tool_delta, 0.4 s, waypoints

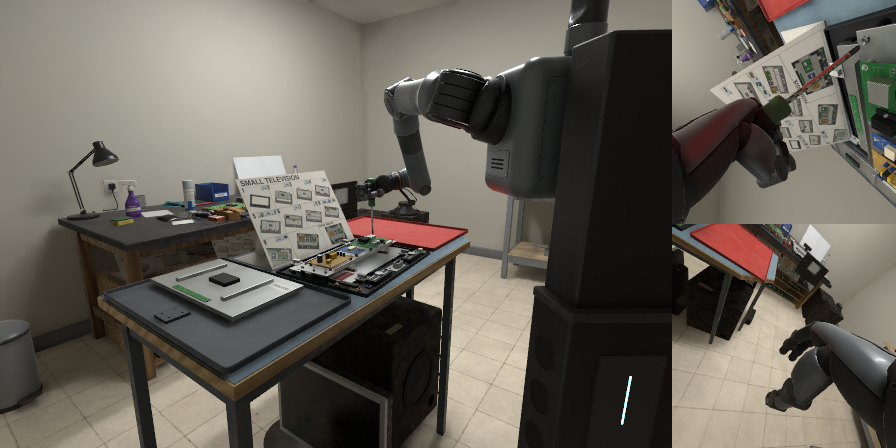R 984 186 1140, 0 100 0, -53 0 85, 63, tips 16 7 123, 27 86 125, 6 86 125, -16 86 121. L 76 183 1232, -67 15 -73, 71 -19 -68, 0, tips 23 -35 95, 24 -40 68, 6 -38 65, -13 -37 59. Base. Camera 370, 0 22 98, 100 1 0

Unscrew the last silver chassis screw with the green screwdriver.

R500500500500500500499t500501500i500499500m500501500r500500500 L494470490550490508500t500499499i500499498m500498495r500499498 B500500500
